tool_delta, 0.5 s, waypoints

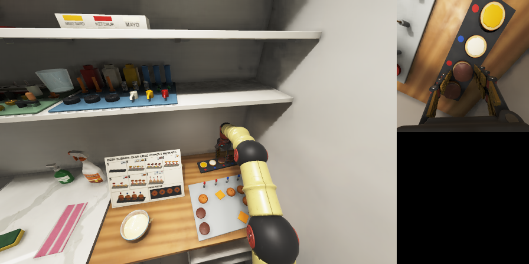R 185 759 729, 0 100 0, -72 0 69, 63. Base. Camera 807, 0 57 82, 100 0 0

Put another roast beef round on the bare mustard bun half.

R577473451500500492500 B500500500
